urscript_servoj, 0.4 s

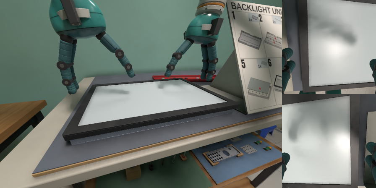R joints 134 83 -118 117 -69 62 -37, 439 -245 906, -2 12 -99, -5 -99 -12, 124, tips 0 -73 146, 12 67 149, -12 68 148. L joints 111 50 -77 111 -83 77 -4, 428 18 913, -1 -15 -99, 1 -99 15, 123, tips 0 75 145, 12 -66 149, -12 -64 150. Torso joints 416. Base. Head -14 26. Camera 189 -23 978, 87 -22 -44, -25 -97 0
servoj([2.3443, 1.4501, -2.0644, 2.0494, -1.2076, 1.0803, -0.6496]) # right
rq_move(5) # right
set_thumb([0.000, -0.073, 0.146]) # right
set_index([0.012, 0.067, 0.149]) # right
set_middle([-0.012, 0.068, 0.148]) # right
servoj([1.9396, 0.8779, -1.3439, 1.9448, -1.4470, 1.3490, -0.0758]) # left
rq_move(6) # left
set_thumb([0.000, 0.075, 0.145]) # left
set_index([0.012, -0.066, 0.149]) # left
set_middle([-0.012, -0.064, 0.150]) # left
set_torso([0.416])
set_base([0.000, 0.000, 0.0000])
set_head([-0.2486, 0.4515])

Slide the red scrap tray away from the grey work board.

servoj([2.3680, 1.3171, -2.1240, 1.8424, -1.1772, 1.1080, -0.2615]) # right
rq_move(64) # right
set_thumb([0.000, -0.057, 0.145]) # right
set_index([0.012, 0.052, 0.147]) # right
set_middle([-0.012, 0.052, 0.147]) # right
servoj([2.0196, 0.9379, -1.3043, 2.0549, -1.3631, 1.3810, -0.0084]) # left
rq_move(0) # left
set_index([0.012, -0.074, 0.147]) # left
set_middle([-0.012, -0.073, 0.147]) # left
set_base([0.000, 0.000, 0.0004])
